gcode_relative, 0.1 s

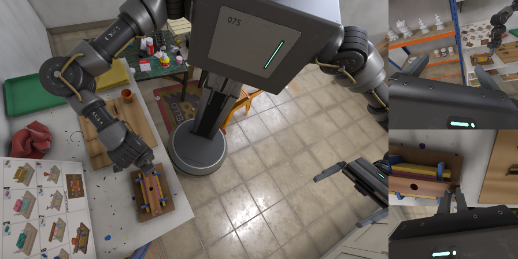R 486 -214 95, 0 0 -100, -52 -86 0, 14. L 464 328 452, 65 -71 -28, -75 -53 -39, 110. Camera 625 -62 862, -45 -1 -89, -30 94 14

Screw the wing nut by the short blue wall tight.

T1 G91 G1 X0.0 Y0.0 Z0.0 A-0.1 B0.0 C-12.2 S6.0
